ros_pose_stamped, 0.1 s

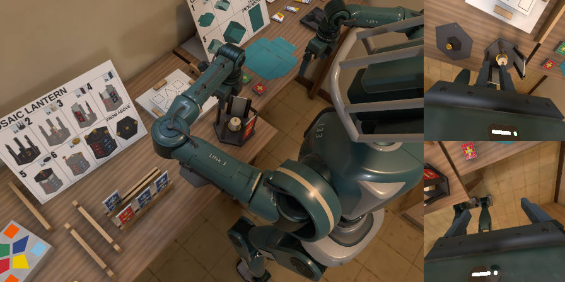R 343 -292 233, 0 0 -100, 0 -100 0, 110. L 440 33 189, 1 -1 -100, 23 -97 1, 23. Base. Camera 18 544 1039, 34 -38 -86, -67 -74 6
right_pose: {position: {x: 0.3425, y: -0.2925, z: 0.2328}, orientation: {x: -1.000, y: 0.000, z: 0.000, w: 0.000}}
right_gripper: {position: 0.1100}
left_pose: {position: {x: 0.4396, y: 0.0333, z: 0.1892}, orientation: {x: 0.993, y: 0.117, z: 0.002, w: 0.003}}
left_gripper: {position: 0.0227}
base: {forward: 0.0000, left: 0.0000, turn_left: 0.000}

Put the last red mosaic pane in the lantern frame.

right_pose: {position: {x: 0.3425, y: -0.2927, z: 0.2327}, orientation: {x: -1.000, y: 0.000, z: 0.000, w: 0.000}}
left_pose: {position: {x: 0.4330, y: 0.0743, z: 0.1879}, orientation: {x: 0.999, y: 0.039, z: -0.002, w: 0.000}}
base: {forward: -0.0001, left: 0.0000, turn_left: 0.000}
